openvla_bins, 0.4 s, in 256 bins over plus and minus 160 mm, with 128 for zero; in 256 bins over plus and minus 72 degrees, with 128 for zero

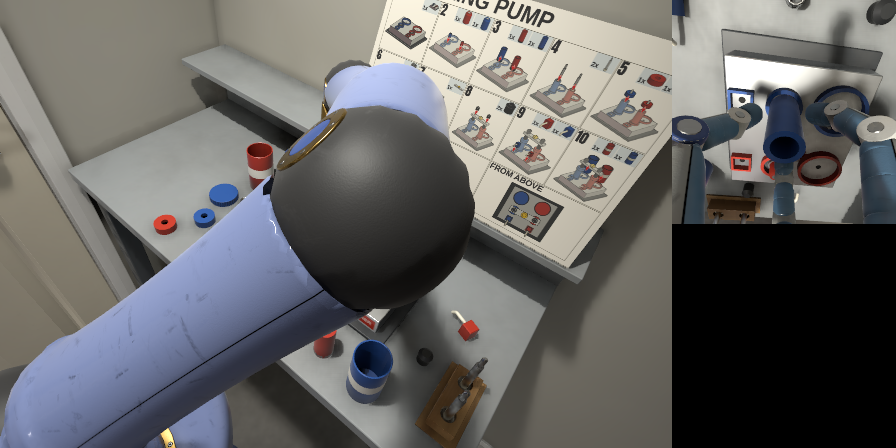R 1 10 660, -8 68 73, 88 -30 38, 43, tips 0 -29 147, 26 14 146, -25 15 146. Base. Camera 589, 8 -68 -73

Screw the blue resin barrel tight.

129 128 128 134 72 68 77 128 128 128 128 128 128 128 128 128 128 128 128
